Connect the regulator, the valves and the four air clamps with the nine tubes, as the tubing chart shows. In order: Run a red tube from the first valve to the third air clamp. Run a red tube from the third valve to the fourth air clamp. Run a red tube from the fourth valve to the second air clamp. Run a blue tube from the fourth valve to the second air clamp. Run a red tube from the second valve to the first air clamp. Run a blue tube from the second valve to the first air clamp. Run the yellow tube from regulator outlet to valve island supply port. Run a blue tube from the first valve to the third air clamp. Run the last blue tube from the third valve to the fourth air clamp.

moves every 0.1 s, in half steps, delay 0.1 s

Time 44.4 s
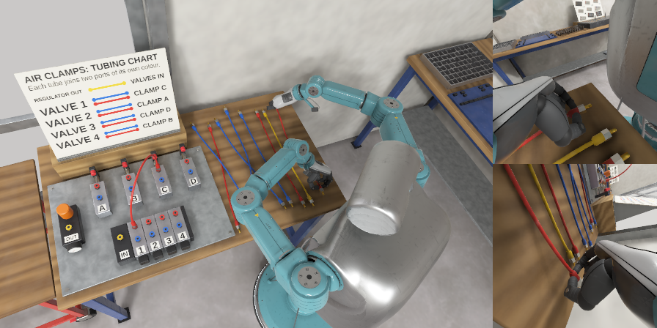C559 R566770486482588545406499465001t518535606i519558608m506544564e660721446 L605771390512589457406496465001t517465606i518443607m506457563e529730350

R466426474478524520500 L444426500533496515500t501492496i502509495e438422481
R462432469478524520500 L438434502533498515500t501490495i502511494e440432472
R457438466477524522500 L431442503530498516500t502487493i503512492
R453442465477524522500t501509495i502489493m500501500 L423448501530498516500t502485492i503514491
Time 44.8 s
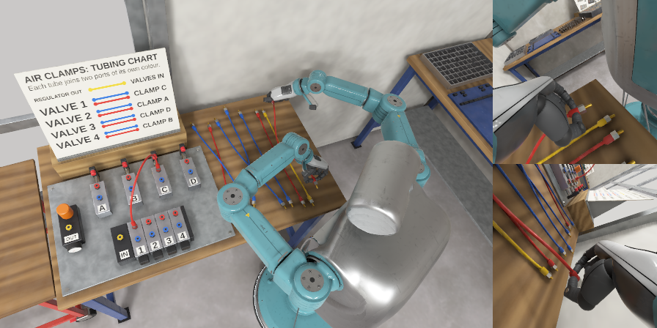C559 R559757481477591536403483481001t518535606i519558608m506544563e660717446 L593758391503597477408494462001t517465606i518443607m506455563e516716345

R452444462478524520500t501511494i502487492 L420450502532498516500t502484491i503515490
R452446462478526520500t502513493i503486491 L420452502532496516500t503482489i504517488
R452446462477526522500t502515492i502484489 L422452503532496516500
R452448462477524522500t503517491i503483488e477492502 L422454503532498516500t503481489i504519488
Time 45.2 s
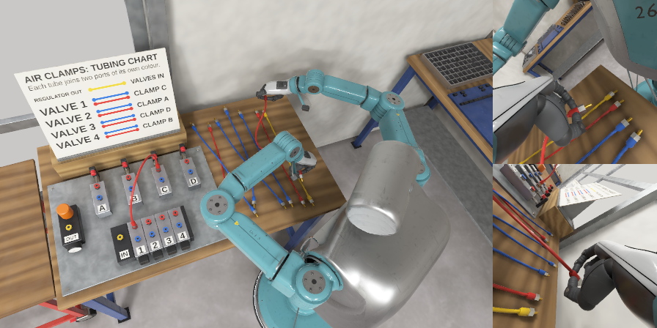C559 R548746473469591526406467503002t518535606i518557608m506545563e656716447 L576748392492600500409493458001t518465605i519443607m506455563e506708333

R452446462478524520500t502518490i504482488 L422452503532498516500
R452446462478524520500 L420454502532498516500
R452446462479526523500 L420454502532496516500e467480433
R453448460479526523500 L421454504532496516500e472484436
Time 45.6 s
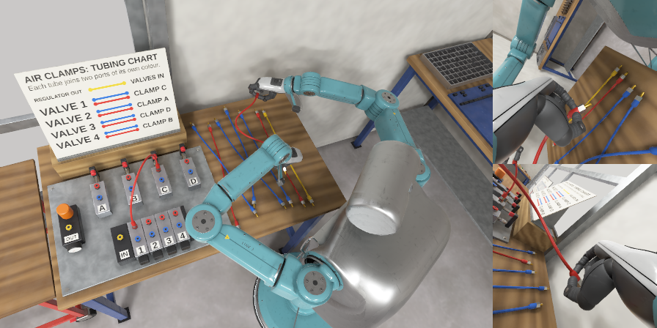C559 R538734464459589518414455525001t518535606i519557608m506545563e649715447 L559738394480595524411493455001t518465606i518443608m506455563e498703320

R453446460478524520500 L421454504532498516500e477488436
R452448462478524520500 L422456503530498516500i504518488e478496434
R452448462478524520500 L420456502532496516500t501485492i503514491m500500499e483496437
R453448460478524520500 L419456504532496516500t501490495i502511494
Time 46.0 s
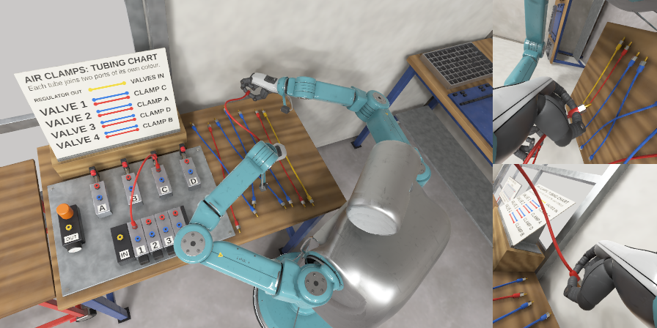C559 R526721455447584512430449550001t518535606i519557608m506545563e638716445 L539727395467582547413494451001t518465606i519443608m506455562e494702307

R453446460480526521500 L421454504532498516500t501492496i502509495
R451446459480526521500 L421456504533498515500
R451448459477524522500 L421458504533496515500t501491496
R459456466482520518500 L433464504527496514500
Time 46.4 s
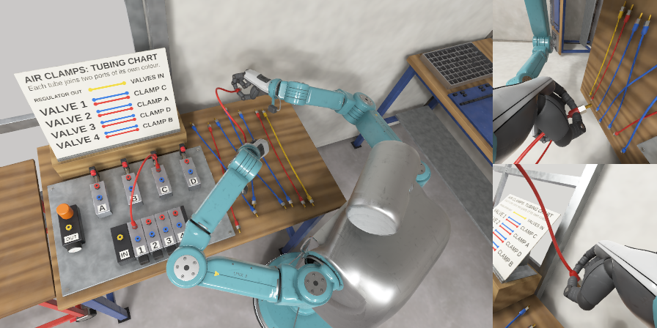C559 R515710446437577510449449570001t518535606i519557608m506545563e624715440 L522716397458564564415497448001t518465606i519443608m506455562e491704294

R478476482491512509500 L463480501516498508500
R495494497498504504500 L490494502
R501500503t502517490i504483487
Rt501513493i503486490m500500499
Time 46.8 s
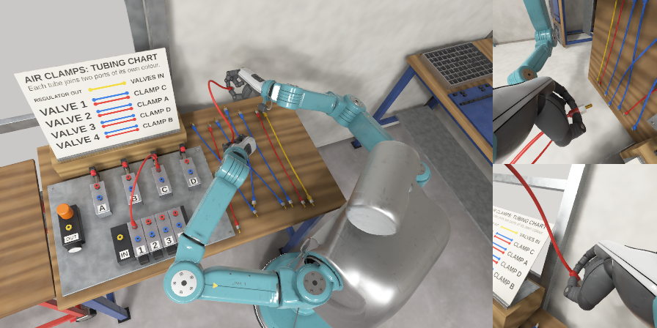C559 R513706444434574510455450574001t518535606i519557608m506545563e620715438 L517713398455558568415497447001t518465606i519443608m506455562e491705291

Rt500509496i502490493
Rt500507497i502491494 B499504498
B497511494
R499500497m500500501 B495520490
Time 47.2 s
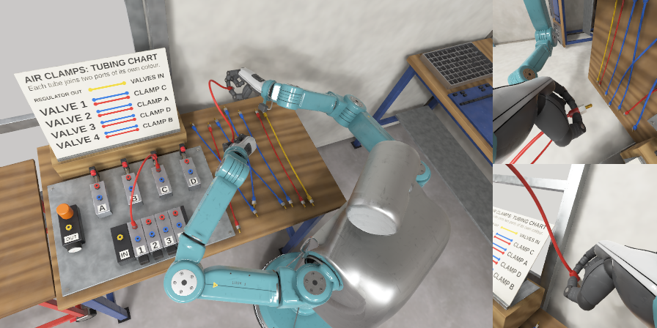C559 R513706443434574511456450575002t518534606i518557608m506545562e620715436 L517713397456558568415497447001t518465606i519443608m506455562e490705291

B492530486
B490538481
B488545477
B487551474
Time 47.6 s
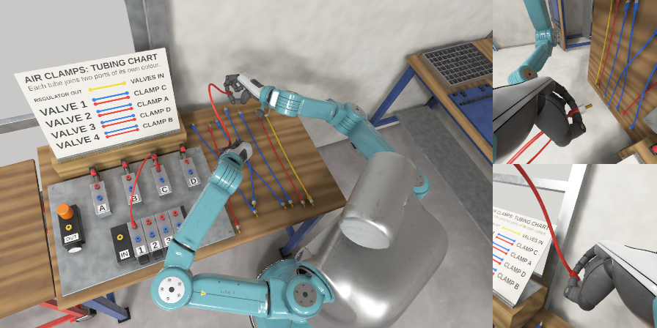C559 R511706436434574514459450576002t518534606i519557608m506545563e618715423 L514713390459558570413497451001t518465606i519443608m506455562e480705284

B486557471
B485561469
B485564468
B484565467
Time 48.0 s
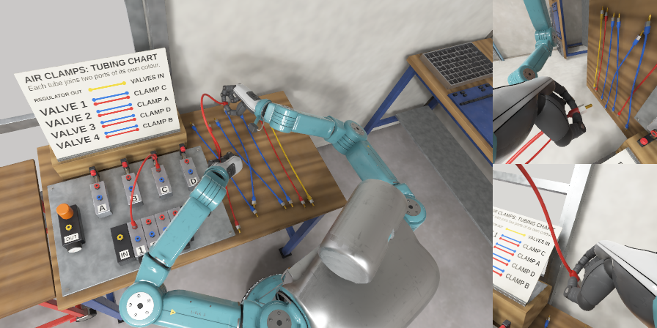C559 R507706422436574520467450580002t518534606i519557608m506545563e612715400 L505713376466558574408497461001t518465606i519443608m506455562e462705275

B484566467
B484565467
B485562468
B486558470
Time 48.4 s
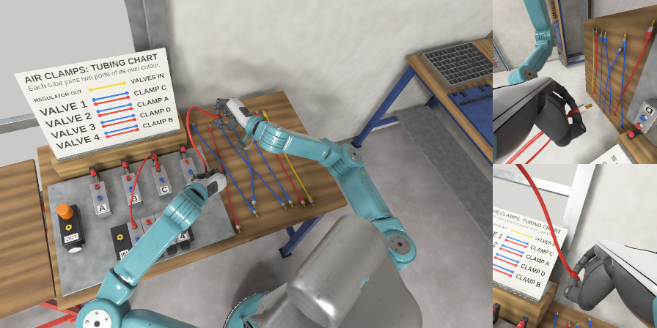C559 R502706409439574527476450583002t518534606i519557608m506545563e605715377 L495713363474558577405497470001t518465606i519443608m506455562e443705268

B487554473
B488548476
B490541479
B491533483
